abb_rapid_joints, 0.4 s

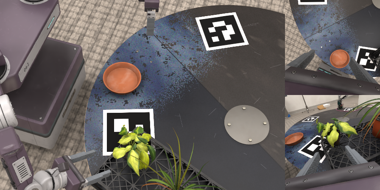R joints 49 72 84 69 70 20, 478 -317 342, 55 70 -45, 81 -59 7, 80. L joints 1 35 78 0 67 14, 497 193 506, 0 0 -100, 26 -97 0, 110. Torso joints 155. Camera 760 -860 1718, -14 52 -85, 96 29 2
T_ROB_R: MoveAbsJ [48.7,72.1,83.9,69.2,69.5,20.5], vmax, fine, tool0;
T_ROB_R: g_MoveTo 80.0;
T_ROB_L: MoveAbsJ [0.9,35.2,78.1,0.1,66.6,13.9], vmax, fine, tool0;
T_ROB_L: g_MoveTo 110.0;
Set_torso [155.0];

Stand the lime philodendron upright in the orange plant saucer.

T_ROB_R: MoveAbsJ [49.0,73.9,86.1,74.0,68.7,21.1], vmax, fine, tool0;
